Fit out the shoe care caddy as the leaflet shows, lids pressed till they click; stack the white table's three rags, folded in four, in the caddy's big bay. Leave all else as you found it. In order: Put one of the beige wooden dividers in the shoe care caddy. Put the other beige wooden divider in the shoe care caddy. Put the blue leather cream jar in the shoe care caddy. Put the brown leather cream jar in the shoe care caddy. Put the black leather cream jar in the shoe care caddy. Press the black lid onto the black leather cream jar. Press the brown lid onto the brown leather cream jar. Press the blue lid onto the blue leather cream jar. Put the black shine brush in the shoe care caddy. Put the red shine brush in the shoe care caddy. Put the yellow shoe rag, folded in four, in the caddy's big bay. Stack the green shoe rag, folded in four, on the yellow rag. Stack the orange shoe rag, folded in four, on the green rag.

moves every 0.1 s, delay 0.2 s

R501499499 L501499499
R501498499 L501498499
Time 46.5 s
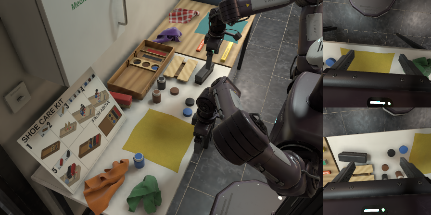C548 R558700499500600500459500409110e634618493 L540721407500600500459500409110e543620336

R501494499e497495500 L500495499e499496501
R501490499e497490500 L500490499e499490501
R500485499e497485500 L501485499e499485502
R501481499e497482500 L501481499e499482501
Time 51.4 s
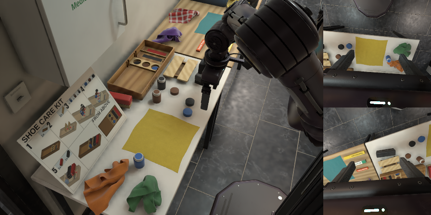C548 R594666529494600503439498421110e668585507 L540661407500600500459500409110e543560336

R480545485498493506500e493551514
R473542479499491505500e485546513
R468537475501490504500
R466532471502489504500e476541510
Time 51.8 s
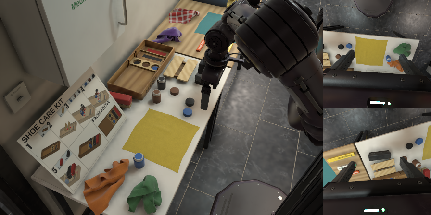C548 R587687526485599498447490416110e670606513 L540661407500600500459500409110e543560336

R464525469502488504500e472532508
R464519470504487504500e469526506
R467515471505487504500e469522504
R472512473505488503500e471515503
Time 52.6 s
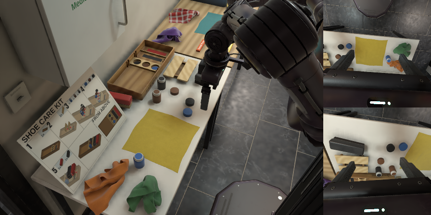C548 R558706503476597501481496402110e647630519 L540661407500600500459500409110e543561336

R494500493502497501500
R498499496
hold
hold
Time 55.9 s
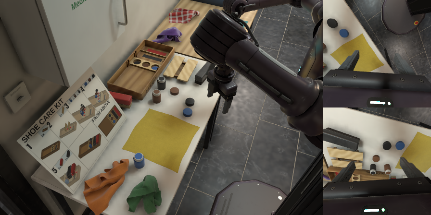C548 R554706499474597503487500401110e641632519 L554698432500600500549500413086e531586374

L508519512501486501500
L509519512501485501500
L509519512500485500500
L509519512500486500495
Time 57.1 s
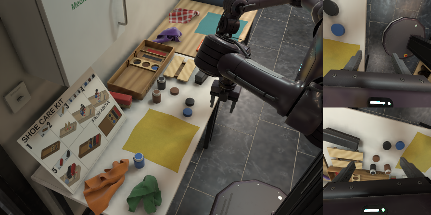C548 R554706499474597503487500401110e641632519 L565724450500600500593500463072e537614393

L501500499e501502502
Le501499501
hold
L500499499500501500495
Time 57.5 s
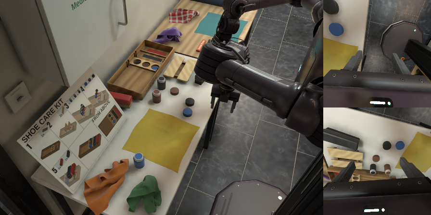C548 R554706498474597503487500401110e641632519 L566727451500600500595500469072e537619394

hold
hold
L501499498500500500505
hold
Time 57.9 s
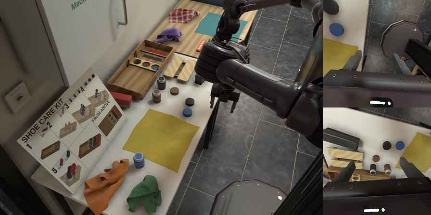C548 R554706498474597503487500401110e641632519 L566727451500600500595500469075e538618394

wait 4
L501499498
hold
L501499498
hold
hold
B502499500
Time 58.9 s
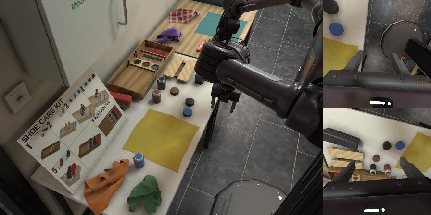C548 R554706498474597503487500401110e641632519 L566726451500600500595500469070e537618394

B507495499
B514490497
B521484495
B528479494
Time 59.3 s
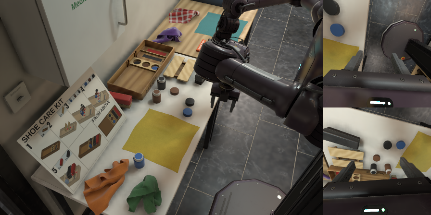C548 R553706500474597504487500401110e640632521 L565726452500600500595500468070e537618395

R500501501 B534475493
B538471492
B542468491
B545466490
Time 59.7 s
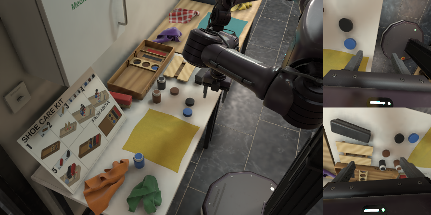C548 R547707517474597504485500401110e635632533 L558726469500600500594499466070e530618410

B547465490
B548465490
B548464490
B546465490
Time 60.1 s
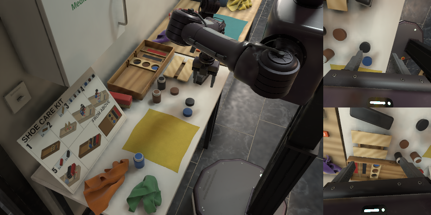C548 R539706542475597505482500402110e628632555 L548726493500600500593500464070e519618435

B543468491
B540471492
B535474493
B529478494
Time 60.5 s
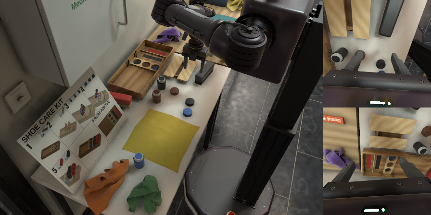C548 R531707567475597505479500402110e620632578 L539727518500600499592499461070e508618461

B523483495
B516488496
B509493498
hold
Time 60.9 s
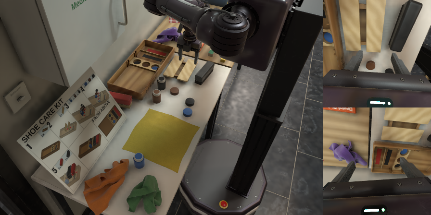C548 R527707582475597506478500403110e616632593 L534726533500600499591499459070e501618478

hold
hold
hold
hold
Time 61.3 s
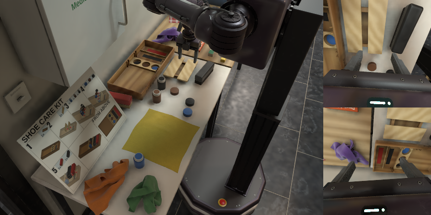C548 R527706583475597506477500403110e615632595 L534726534500600500591500459070e500618481

hold
hold
hold
L500500498
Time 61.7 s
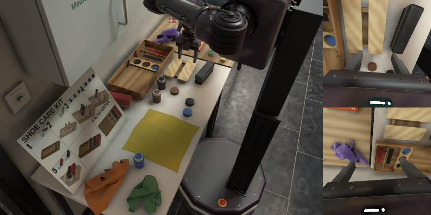C548 R527707583475597506477500403110e615632595 L534726535500600500591499459070e500618481

L500502499
L500509500
L500516501500500500503e503517501
L500522502e503528499
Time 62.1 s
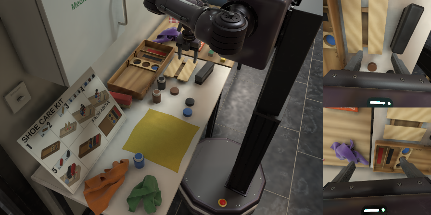C548 R527706583475597506477500403110e615632595 L534727535500600500591500459070e500618481

L499526502501499500497e503533497
L499527501e505532497
L500526500e507529498
L500522500e508526498
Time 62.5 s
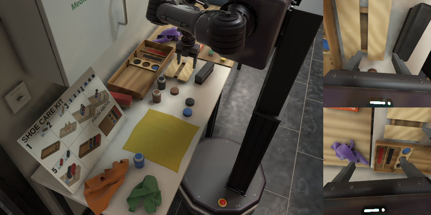C548 R527706583475597506477500403110e615632595 L533738536501600500592499460073e501629481

L500518500e507522497
L500515499e506521496
L500514499e506518496
L500511498e506512499
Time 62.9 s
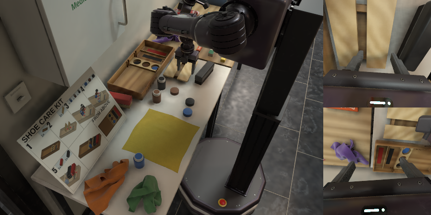C548 R527706583475597506477500403110e615632595 L533748536501600500592499460067e504641479

L501509498
L501505499
L501502499
hold
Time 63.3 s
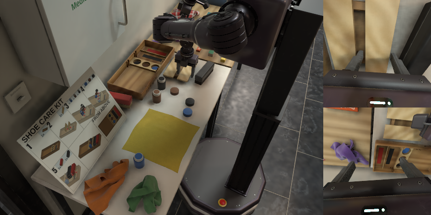C548 R527706583475597506477500403110e615632595 L533753536500600500592500460067e506646478

L500499499
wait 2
L500499499500499501495
hold
L501499498500500500500
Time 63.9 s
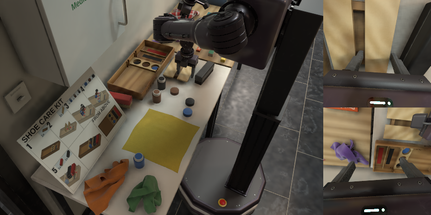C548 R527706583475597506477500403110e615632595 L533753536500600500592500460067e506647478

hold
L500499499500500500495
L500499499500500500495
L501499499500500500495
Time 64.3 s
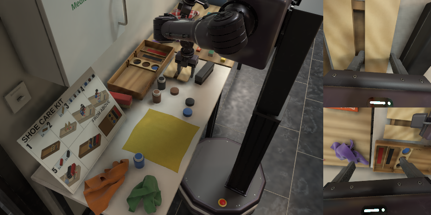C548 R527706583475597506477500403110e615632595 L533753536500600500592500460062e506647478

L501499499501500500495
hold
L500500498500500500495
hold
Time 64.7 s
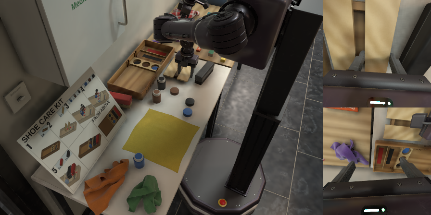C548 R527706583475597506477500403110e615632595 L533753537500600500592500460057e506647478

hold
L500498499
R500499499 L500496499
R500498499 L500488498
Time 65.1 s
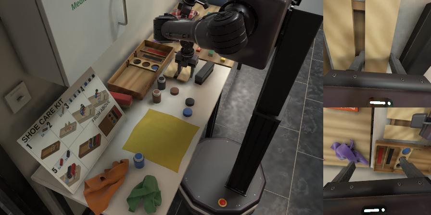C548 R527706583475597506477500403110e615632595 L533753536500600500592500460057e506647478

R499496499500500499493 L500481497500499500500
R498494500 L497474495500495500500
R497492502500500498486 L494470492500492500500
R496490502500500498500 L491469489500489500500
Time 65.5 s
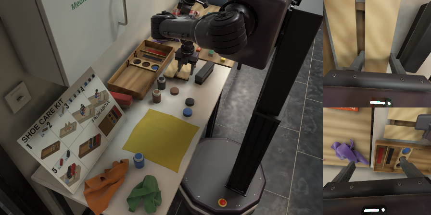C548 R526706583476597506477500403110e614632595 L533747536500600500593500462057e504644478

R495489502499500498492 L491470488500486499500
R494488503499500497500e486495502 L492475490501486497500
R494488503500500497493e484493502 L495482493503488495500
R495488501500500497500e485491502 L497489497505490492500
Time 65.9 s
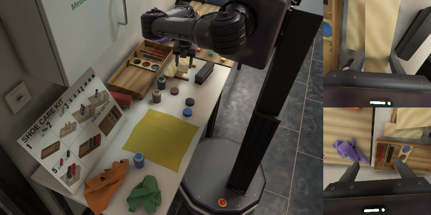C548 R524701585479598505477500403088e611631596 L529734532501600501598499480057e496639472

R496490498499500497495e487489502 L499494499507491491500
R496492495500500498500e487491501 L500496500507491490500
R497493492500500497496e487490501 L500496501507491489500
R498495490e488488501 L500496501508492489500
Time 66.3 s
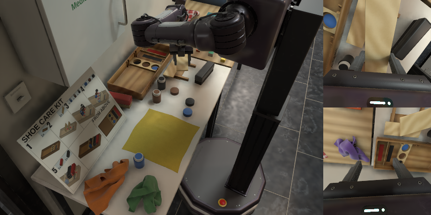C548 R521697586483598504477500403076e605627597 L528730531512599510599488495057e489639462

R498496489500499498495e488491500 L500496501508492490500
R499496487499499497500e486494499 L500496501507491490500
R499497487499500497496e486493499 L500495502507491490500
R499498487500500498500e487492499 L500496501507492489500
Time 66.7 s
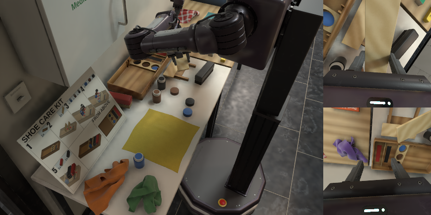C548 R520695582487599503478500402067e601623597 L527728532526594523596472506057e484644450

R498497486500499498497e487491499 L500496501508492489500
R498497486e486492499 L499496501508491490500
R498497486500500498500e487493498 L499495501508491490500
R498498486499500498500e487493498 L499494502507491490500
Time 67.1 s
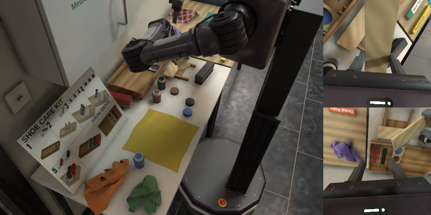C548 R519695576490599502479500402060e596619597 L527727533537585537589456514057e483648439

R498499486499500499496e488492496 L499495502507491489500
R498500485500500499500e487490497 L499495502508491489500e505510479
R497499484500500499500e485489496 L499495501508492490500e506508480
R497499484500500499500e484488495 L498494501508492490500
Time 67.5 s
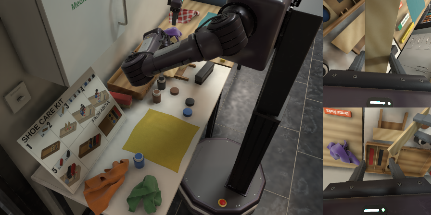C548 R518694571492600502479500402056e591615596 L526725535543574551578440521057e483653429

R497500484500500499496e485489495 L498496500507491489500
R497499485500500499500e486489495 L497494501507491490500
R497500485e485490494 L498495501507491490500
R497500485499500499500e486489494 L498494501508491490500
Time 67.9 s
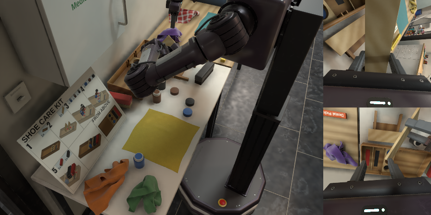C548 R516694564494600502479500402052e585610594 L525723536546560565564426522057e486657419

R497499485499500499496e486487493 L498494501508491490500
R498500485500500499500e485487492 L497494501507491490500
R497500484500500499500e485489492 L497494501507492489500
R497500485500500499500e485493492 L497495501508492489500
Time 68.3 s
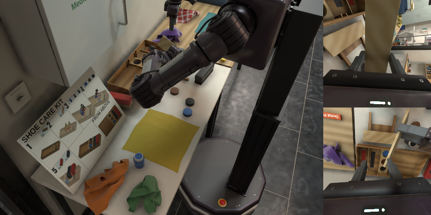C548 R515695558496600501479500402048e580605592 L524720536545545577548415521057e491661412

R498500486500500499496 L497495501508491490500
R497499485500500499500 L497494501507491490500
R497500485 L497494501507491490500
R498500486499500499500e488499493 L497495501507491490500
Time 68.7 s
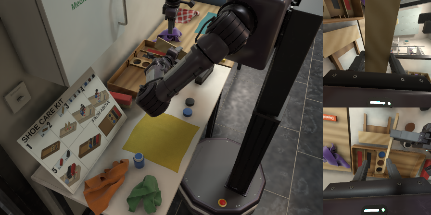C548 R513695551498600501479500402044e574601589 L522718537540528587531406516057e496666407

R498500487499500499496e489494492 L497495501508491490500
R498500488e490496493 L497494501508491490500
R499499490500500499500 L496494500507492490500
R500499493 L496495500506493491500
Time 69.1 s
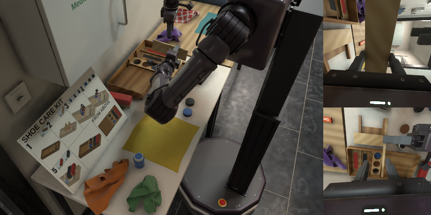C548 R512695545499600500479500402040e569600586 L520716538531513594514401509057e502671404

R500500496 L498496500505494493500
R500500497 L500497501503496496500
L501499501502498498500
L500499500
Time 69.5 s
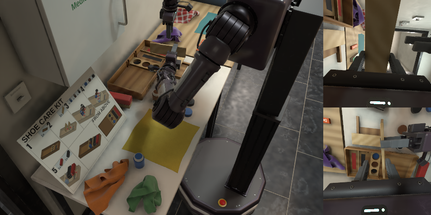C548 R511695543500600500479500402040e566600584 L519714538522501598501400501057e508675402

hold
hold
hold
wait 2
R502499500 L502499500
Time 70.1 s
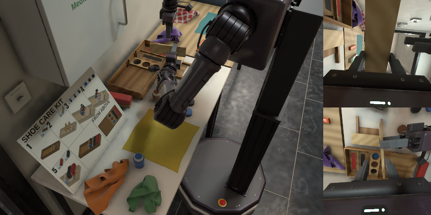C548 R511695543500600500479500402040e566600584 L519714538521500598500400500057e509676402

hold
hold
R501500500
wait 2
R501500499
R501501498500500500497
R499506496500500500507
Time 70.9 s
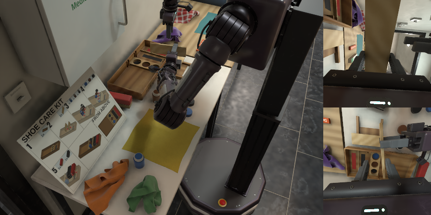C548 R511695543500600500479500402040e566600584 L519714538521500598500400500057e509676402

R498511494500500500490
R498515492
R498518492500500501494
R499518494
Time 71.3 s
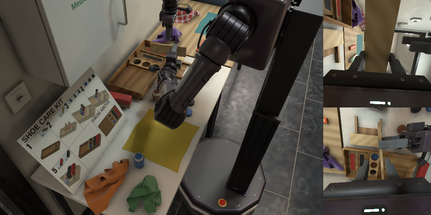C548 R511698541500600500479500402037e564602583 L519714538521500598500400500057e509676402

R500517497
R500516499
R501516499
R501513499
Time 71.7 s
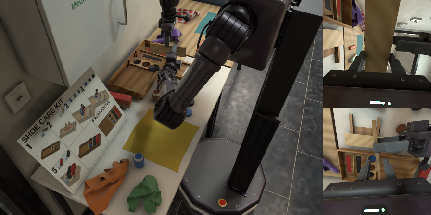C548 R510706539500600500479500402031e561606582 L519714538521500598500400500057e509676402

R501510500
R501506500
hold
hold
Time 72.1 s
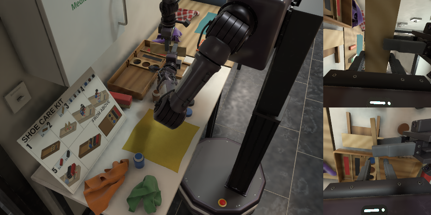C548 R509713539500600500479500402031e560610582 L519714538521500598500400500057e509676402

hold
R501499500500500500493
hold
R501500499500500500493
hold
R501499500500500500493
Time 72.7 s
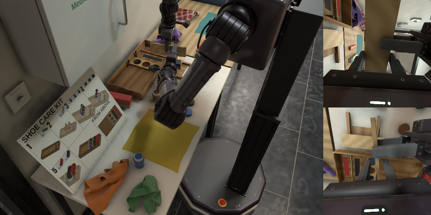C548 R509713539500600500479500402031e560611582 L519714538521500598500400500057e509676402

R501499500500500500493
hold
R501499499500500500493
R501499499500500500493
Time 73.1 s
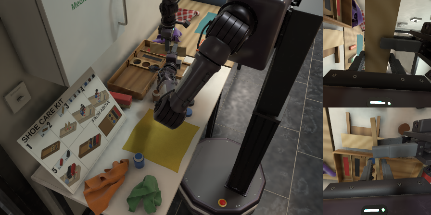C548 R509713539500600500479500402017e560611582 L519714538521500598500400500057e509676402

R501499500500500500494
R501500500500500500496
Re498497498
hold
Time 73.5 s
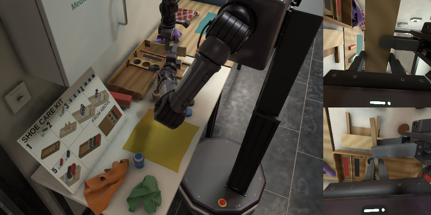C548 R509713539500600500479500402007e560611581 L519714538521500598500400500057e509676402

R501499500501500500497
hold
hold
L501500499500500500515
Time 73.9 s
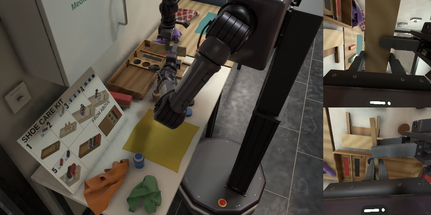C548 R509713539500600500479500402007e559610581 L519714538521500598500400500057e509676402

hold
hold
hold
hold
L501499500
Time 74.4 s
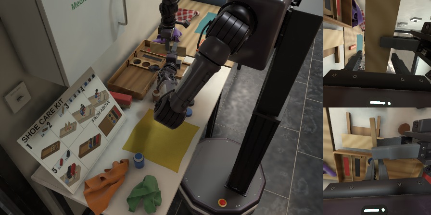C548 R509713539500600500479500402007e559610581 L519714538521500598500400500072e509676402

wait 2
L500499498
L500499495
L499499488
R501499500 L497499480
R501499501 L495500474500500501500
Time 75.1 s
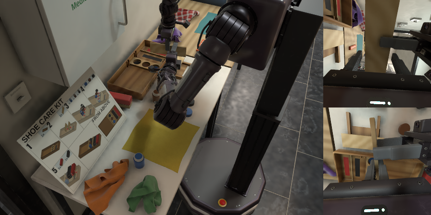C548 R509713539500600500479500402007e559610581 L519714537521500598500400500072e509676401

R502499503 L496500473499501502500
R502499504 L499500478498504504500
R501499505 L502502486497506506500
R501500507 L503503494495507509500
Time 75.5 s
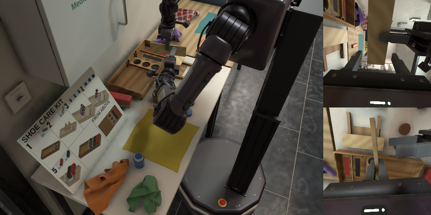C548 R510713540500600500479500402007e560610581 L516714527521501598501400501072e509671393

R502500508 L505503498494509510500
R502499507 L506502498495510511500
R501499507 L506503498495509511503
R500499508 L506503498494509511500
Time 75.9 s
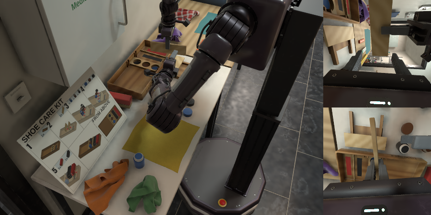C548 R510713542500600500479500402007e561609582 L517715523531511594514401507072e504666392

R499500508 L506503498494510511500
R497501509500501501500 L505503498494510510500
R495501510500502501500 L505503498494509510495
R492501510500503500500 L505503498494509511500
